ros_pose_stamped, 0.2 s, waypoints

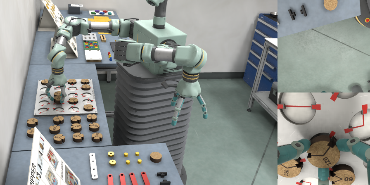R 544 -78 38, 0 0 -100, 28 -96 0, 45, tips 0 -31 146, 26 15 146, -27 15 146. L 209 570 260, 0 0 -100, 0 -100 0, 142, tips 0 82 147, 71 -41 147, -71 -41 147. Base. Camera 903 1466 932, -42 -78 -47, -90 44 8
right_pose: {position: {x: 0.5440, y: -0.0775, z: 0.0379}, orientation: {x: -0.990, y: -0.141, z: -0.001, w: 0.001}}
right_gripper: {position: 0.0448}
right_thumb: {thumb_x: 0.0000, thumb_y: -0.0309, thumb_z: 0.1461}
right_index: {index_x: 0.0261, index_y: 0.0146, index_z: 0.1459}
right_middle: {middle_x: -0.0265, middle_y: 0.0148, middle_z: 0.1460}
left_pose: {position: {x: 0.2087, y: 0.5705, z: 0.2600}, orientation: {x: 1.000, y: 0.000, z: -0.001, w: 0.001}}
left_gripper: {position: 0.1421}
left_thumb: {thumb_x: 0.0000, thumb_y: 0.0820, thumb_z: 0.1466}
left_index: {index_x: 0.0711, index_y: -0.0411, index_z: 0.1465}
left_middle: {middle_x: -0.0711, middle_y: -0.0411, middle_z: 0.1465}
base: {forward: 0.0000, left: 0.0000, turn_left: 0.000}

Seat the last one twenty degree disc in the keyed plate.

right_pose: {position: {x: 0.5441, y: -0.0772, z: 0.0373}, orientation: {x: -0.990, y: -0.141, z: -0.001, w: 0.001}}
right_gripper: {position: 0.0300}
right_thumb: {thumb_x: 0.0000, thumb_y: -0.0185, thumb_z: 0.1417}
right_index: {index_x: 0.0121, index_y: 0.0066, index_z: 0.1409}
right_middle: {middle_x: -0.0125, middle_y: 0.0068, middle_z: 0.1410}
left_pose: {position: {x: 0.2087, y: 0.5703, z: 0.2601}, orientation: {x: 1.000, y: 0.000, z: -0.001, w: 0.000}}
